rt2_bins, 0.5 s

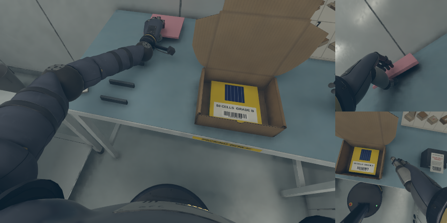R 361 -357 996, -35 51 -79, 81 -26 -53, 30, tips 56 104 75, 27 144 97, 4 153 102, -17 145 98, -40 122 85. L 836 124 831, 74 -8 -67, -67 6 -74, 35, tips 15 -22 124, 21 -72 125, 4 -72 125, -13 -73 121, -28 -75 110. Base. Head 7 58. Camera 119 8 1298, 52 6 -85, 12 -99 0

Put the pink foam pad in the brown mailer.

0 128 128 128 128 128 128 177 128 128 128 128 128 128 128 128 128 128 128 128 128 128 128 132 127 128 128 128 128 179 128 124 128 128 132 128 128 132 128 128 132 128 128 131 128 128 128 128 128 128
